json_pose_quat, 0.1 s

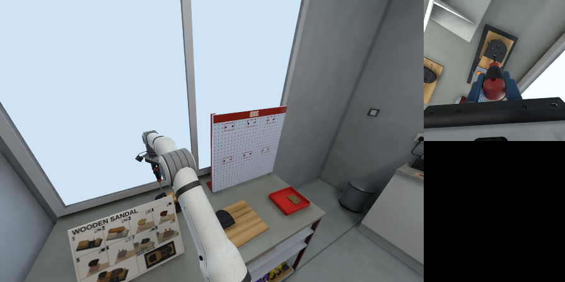R 748 118 315, -1 0 -100, 77 64 0, 31. Base. Camera 8 112 843, 82 -38 -43, -42 -91 0
{"arm": {"position": [0.748, 0.118, 0.315], "rotation": [0.003, -0.427, -0.904, 0.000], "gripper": 0.031}, "base": [0.000, 0.000, 0.000]}

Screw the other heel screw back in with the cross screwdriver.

{"arm": {"position": [0.748, 0.117, 0.313], "rotation": [0.004, -0.451, -0.893, 0.000], "gripper": 0.022}}
